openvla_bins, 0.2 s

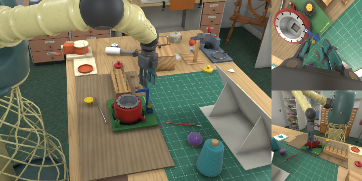R 55 -45 1314, -1 81 58, 79 -35 50, 32. Base. Camera 919, 0 -81 -58

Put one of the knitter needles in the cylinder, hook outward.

123 120 138 128 105 112 38 128 128 128
